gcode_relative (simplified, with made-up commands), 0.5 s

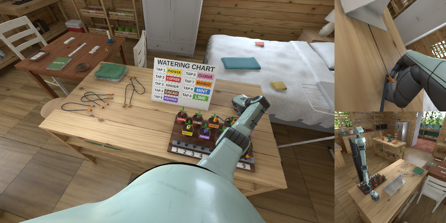R 808 -321 821, 18 -25 -95, 87 49 4, 4, tips 22 39 129, 24 71 131, 8 52 89, -14 49 79. Base. Camera 102 18 1575, 59 15 -79, 25 -97 0

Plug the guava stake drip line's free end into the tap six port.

G91 G1 X0.6 Y-0.3 Z-0.5 A0.0 B0.0 C0.0 S0.7
M100 (thumb) 0.9 2.9 -1.3
M100 (index) 1.2 -0.6 -1.5
M100 (middle) 0.1 -0.1 -5.5
M100 (ring) 0.0 0.0 -5.1
